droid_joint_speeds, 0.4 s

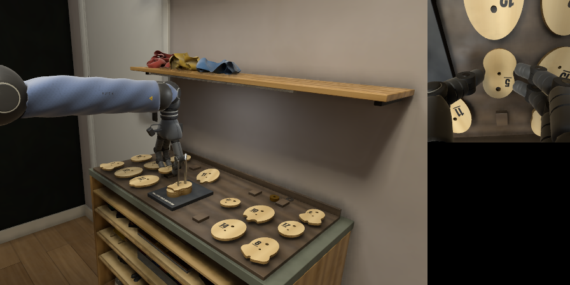R joints 44 5 4 47 -25 -89 -50, 1007 -315 48, 2 0 -100, 37 93 1, 45, tips 0 -34 176, 15 33 178, -15 34 178. Torso joints 946. Base. Camera 198 -949 441, 83 47 -28, 50 -86 4

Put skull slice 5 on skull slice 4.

[-0.27, -0.10, 0.19, 0.57, -0.15, -0.33, 0.01, 0.80, 0.000, 0.000, 0.000, 0.000, 0.000, 0.000, 0.000, -0.004, -0.001, 0.001, 0.000, 0.000, 0.000]
